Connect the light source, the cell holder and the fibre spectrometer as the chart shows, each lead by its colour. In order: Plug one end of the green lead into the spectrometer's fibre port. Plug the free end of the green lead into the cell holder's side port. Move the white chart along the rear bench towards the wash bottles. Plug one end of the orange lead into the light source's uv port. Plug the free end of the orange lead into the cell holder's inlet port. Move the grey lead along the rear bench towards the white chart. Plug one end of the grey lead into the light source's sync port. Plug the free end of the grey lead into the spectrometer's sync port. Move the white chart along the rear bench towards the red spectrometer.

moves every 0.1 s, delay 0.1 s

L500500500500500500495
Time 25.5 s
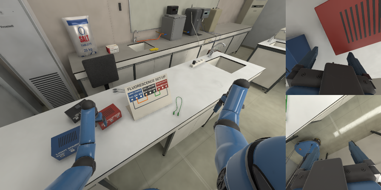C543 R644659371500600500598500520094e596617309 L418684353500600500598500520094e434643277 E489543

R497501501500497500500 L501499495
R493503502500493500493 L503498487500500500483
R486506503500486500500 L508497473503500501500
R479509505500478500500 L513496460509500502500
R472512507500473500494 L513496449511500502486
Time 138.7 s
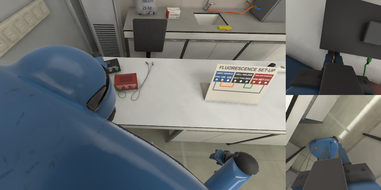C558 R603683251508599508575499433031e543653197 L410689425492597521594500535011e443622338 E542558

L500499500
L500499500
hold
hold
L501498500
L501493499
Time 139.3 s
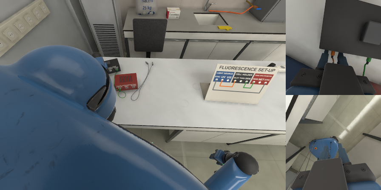C558 R603683251508599508575499433031e542653197 L410689425492597522594500535031e444622338 E542558

L505486495500501500500
L511478487500504500500
L521472477499507500500
L532470468498510500500
L540472463497512500500
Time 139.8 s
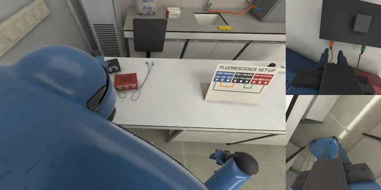C558 R603683251508599508575499433031e543653197 L418678417493597522596500528031e449633328 E542558

L543477460497514499500
L544484459497515499500
L546493458497515500500
L548499457498515500500
L549501455501516501500
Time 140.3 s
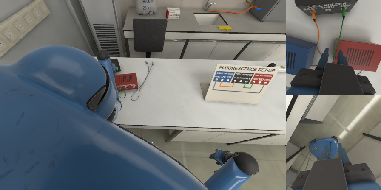C558 R603683251508599508575499433031e542653197 L442669395499598519600501502031e460645310 E542558

L549502455502516501500
L548504455501515501500
L546508456500515500500
L545512457498516500500
L545516458496516501500
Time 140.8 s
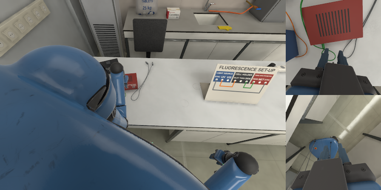C558 R603683251508599508575499433031e542653197 L467671371503598522596503473031e468652286 E542558

L545518457496515501500
L546518456495515500500
L545517456495515501500
L544515457495515501500
L544513459495515501500
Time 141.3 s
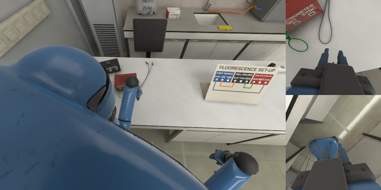C558 R603683251508599508575499433031e542653197 L492680347504599513585503447031e466653269 E542558

L539510466495513501500
L528508476496509501500
L517506486498505501500
hold
hold
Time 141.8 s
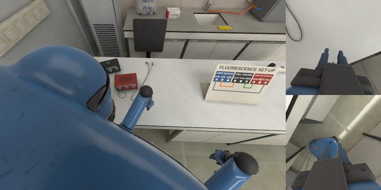C558 R603683251508599508575499433031e542653197 L507685333503600507574502433031e463653267 E542558

hold
B500500502
B500500509
B500500519
L500500500 B500500530
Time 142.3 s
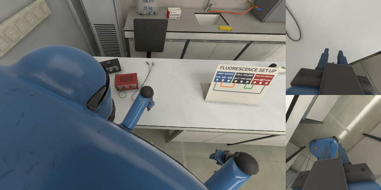C558 R603683251508599508575499433031e542653198 L507685334503600506574502433031e463653267 E542558

B500501540
B500501549
B500502557
B500502564
B500501569
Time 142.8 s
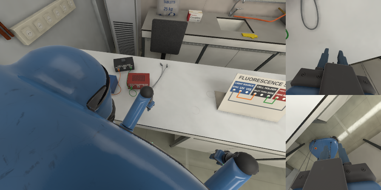C558 R603683251508599508575499433031e543653198 L507685334503600506574502433031e462653267 E542558

B499501574
B499502577
B500502578
B500501577
B500501576
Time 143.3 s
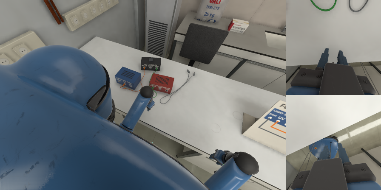C558 R603683251508599508575499433031e543653199 L507685334504600506574502433031e462653266 E542558

B500502572
B500502567
B500501561
B500501555
B500501546
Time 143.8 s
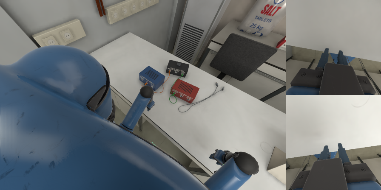C558 R603683251508599508575499433031e543653198 L507685333504600506574501433031e463653266 E542558

B499501536
B500501526
B500500515
hold
hold
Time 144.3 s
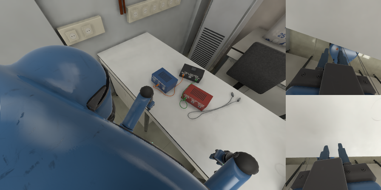C558 R603683251508599508575499433031e543653197 L507685333504600506574501433031e464653267 E542558

R500500507 B500500500
R500501518499501501500
R500502534
R501504547499502501500
R500503555499502502500
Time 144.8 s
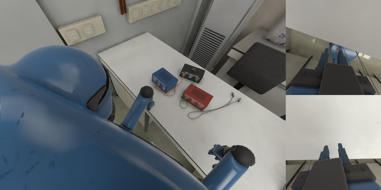C557 R603684262507600506574499432031e550653205 L507685334504600506574502433031e463653268 E542558

R498501558498502502500
R498501559498502502500
R500501558499502502500
R501502558499502502500
R501503559499502502500
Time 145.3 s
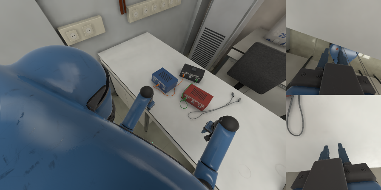C558 R603685293504600502571499430031e563648229 L507685334503600506574502433031e463653267 E542558

R503504556500502502500
R505504550500502502500
R503505537
R501504522500501501500
R500503510
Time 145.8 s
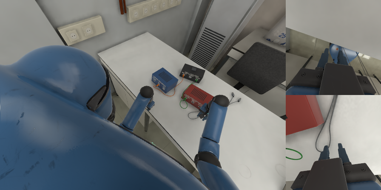C558 R604688318500600500569500427031e570637247 L507685333503600506574502433031e463653267 E542558

R500500503
hold
hold
R499502499500503500500
R498505498500507500500
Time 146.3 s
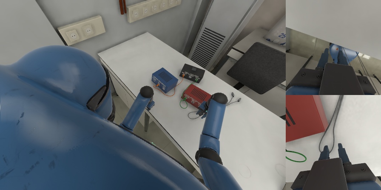C558 R604688320500600500568500427031e570637248 L507685334504600506574502433031e463653267 E542558

R496508498500511500500
R495510497500515500500
R495512496500516500500
R496513497500515500500
R497513498500510500500
